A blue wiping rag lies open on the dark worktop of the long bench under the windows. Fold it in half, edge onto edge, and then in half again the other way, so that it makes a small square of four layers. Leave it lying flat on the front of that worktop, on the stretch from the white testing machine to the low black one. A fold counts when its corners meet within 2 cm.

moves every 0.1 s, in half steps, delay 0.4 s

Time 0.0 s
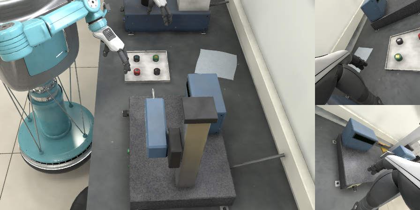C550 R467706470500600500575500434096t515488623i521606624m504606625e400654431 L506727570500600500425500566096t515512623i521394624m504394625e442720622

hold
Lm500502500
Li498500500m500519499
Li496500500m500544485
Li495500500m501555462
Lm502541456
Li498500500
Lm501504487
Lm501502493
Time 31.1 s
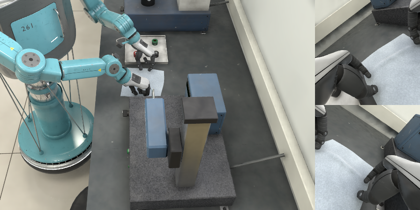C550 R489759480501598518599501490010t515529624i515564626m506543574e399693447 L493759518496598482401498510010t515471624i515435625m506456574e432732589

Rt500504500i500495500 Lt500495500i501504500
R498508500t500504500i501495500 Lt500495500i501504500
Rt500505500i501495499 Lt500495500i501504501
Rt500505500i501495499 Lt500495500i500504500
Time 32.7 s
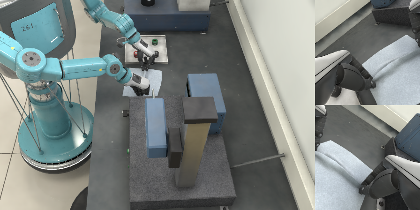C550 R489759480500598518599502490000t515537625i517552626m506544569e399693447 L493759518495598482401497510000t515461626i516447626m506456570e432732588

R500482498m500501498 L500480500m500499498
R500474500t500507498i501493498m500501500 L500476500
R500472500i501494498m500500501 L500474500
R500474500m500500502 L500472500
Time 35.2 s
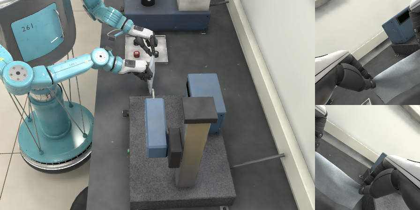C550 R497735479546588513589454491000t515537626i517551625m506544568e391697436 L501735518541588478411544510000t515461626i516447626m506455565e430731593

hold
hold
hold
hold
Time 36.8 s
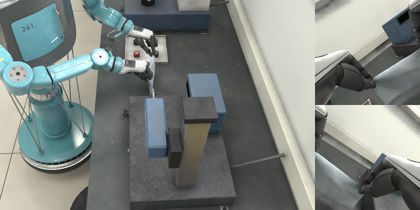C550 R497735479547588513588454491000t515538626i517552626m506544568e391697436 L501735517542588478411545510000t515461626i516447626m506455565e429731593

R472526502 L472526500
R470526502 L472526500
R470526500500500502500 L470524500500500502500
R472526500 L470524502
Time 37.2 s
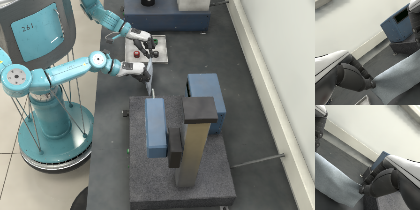C550 R493740479547588513588454491000t515538626i517552626m506544568e387701435 L497740517542588478411545510000t515461626i516447626m506455565e425731595

R472526502500500504500 L472526502500500504500
R472526502502500506500e485506491 L472526502500500506500
R472526502503500508500 L472526502500500506500
R476524502501500508500 L474526502500500506500
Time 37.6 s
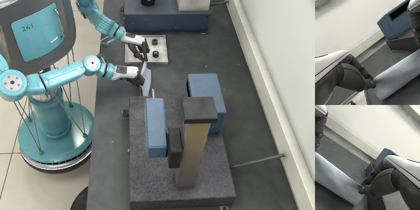C550 R487745479546588512589455491000t515538626i517552626m506544568e382706434 L491745518541588478411544510000t515461626i516447626m506455565e418731596

R478524504501500508500 L478526502501500508500
R480524501501500508500 L480524501501500510500
R480524501501500508500 L480522501501500510500
R482522501501500508500 L482520503501500508500
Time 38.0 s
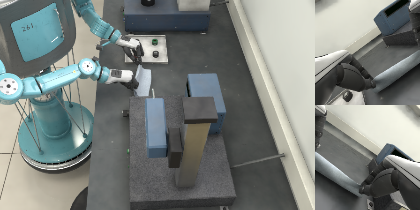C550 R481751479542590513591459491000t515538626i517552626m506544568e379707433 L484751518538590478409541510000t515461626i516447626m506455565e412731597

R490512501500500506500 L490512503
R496504500
L500502500
hold
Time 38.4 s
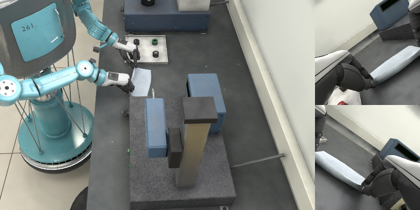C550 R476756480537592514593464490000t515538626i517552626m506544568e378709432 L480756518532592478407534510000t515461626i516447626m506455565e410730598

L500500500
Rt500502498i500499499m500499502 Lt500497498i500502499m500501502
Rt500491499i499512501m500499504 Lt500509499i499489500m500501505
Rt500483499i498521500m500500506 Lt500518499i499478500m500500506
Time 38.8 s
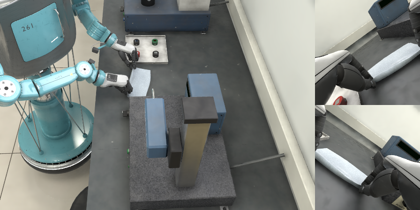C550 R475757480535593514593466490000t515538626i517552626m506544568e378708432 L479757519531593478406533510000t515461626i516447626m506455565e409730598

Rt501483500i499521500 Lt500519499i499479499m500500504
Rt500489500i499512499 Lt500512499i500488499m500500502
Rm500500501 Lt500505500m500500502
Lm500500503
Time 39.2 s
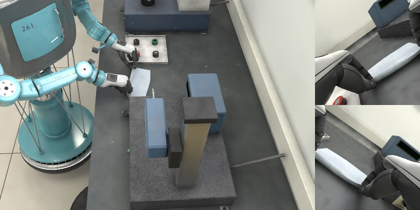C550 R475757480535593514593466490006t515531625i516561626m506543572e378708432 L479757519531593478406533510006t515468625i516438626m506456569e409730598

hold
Rt500498500
hold
hold
Rt500497500
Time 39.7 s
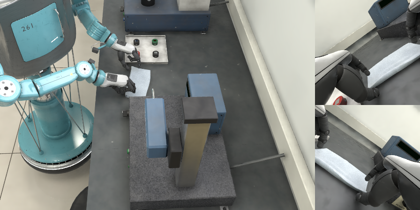C550 R475757480535593514593466490022t515521624i515573625m506544574e378708432 L479757519531593478406533510023t515479624i516426625m506456574e409730598

hold
R500500500 L500500500t500501500
R496490498 L496492500
R492480497 L494482500e506500504
R488474495t501500500 L492476499e506500502
R485472491t500501500 L492476497502502502500
R478470479494502504500 L491476487508502503500
R469470466491504509500e491468463 L492476478516504503500
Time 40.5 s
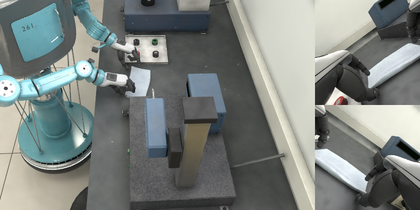C550 R474755480535593514593466490025t515519624i515573625m506544574e377708431 L478755519531593478406533510024t515480624i516426625m506456574e410730598

R463468457487504511500t500501500e487460459 L494476470522506502500
R458466451485506511500e483460459 L492476467524506504500
R458466449485506511500e481460461 L491474465525506506500
R458468443487504513500 L492478467523508506500e541514433
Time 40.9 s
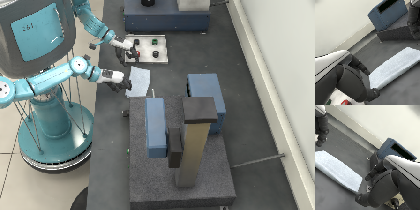C550 R469749475533594510594468490024t515520624i515573625m506544574e375703425 L476750516529594483406531513024t515480624i516426625m506456574e412732593

R463466430493500519500 L494486478514506503500e535506461
R464468422500496522500
R466468416502492522500 L500498500
R466468412502492522500
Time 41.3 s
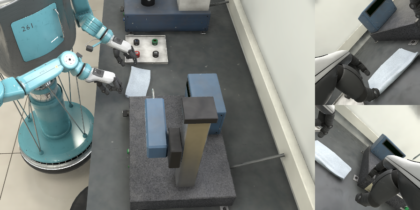C550 R460742463525597499596475490023t515520624i515573625m506544574e371695416 L475745510525597499406525523024t515480624i516426625m506456574e419736579

R468468412502492522500
R470470420501492520500e468440476
R480480449501496514500
hold
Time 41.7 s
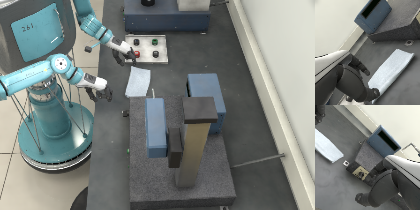C550 R452735446510599499599490494023t515520624i515573625m506544574e362682407 L474744509525597501406524525024t515480624i516426625m506456574e421737578

hold
R500500500500500500500
L498498494502502502500t500503500i500497500
R500500500 L490486469506512506500t500509500i500491500
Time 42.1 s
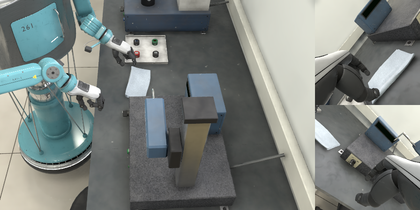C550 R447731435500600500600500497023t515520624i515573625m506544574e358674403 L474744509525597501406524525024t515480624i516426625m506456574e421736578

L482472443511524511500t500514500i500486500
L477466431513530515500t500517500i499483500
L477466431515530515500t500518500i500483500
L484472439513530513500t500518499i500486500
